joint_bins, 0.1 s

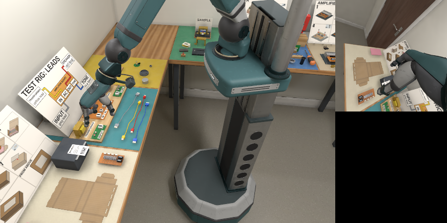R joints -23 29 108 6 -1, 586 243 1146, 0 -1 -100, 91 41 0, 53, tips 15 -1 125, 15 91 128, 6 44 74. Torso joints 830. Base. Camera 425 836 1711, -9 -72 -69, -99 14 -2

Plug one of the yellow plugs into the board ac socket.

132 129 130 125 127 148 128 129 128 128 128 128 128 128 128 128 128 128 128
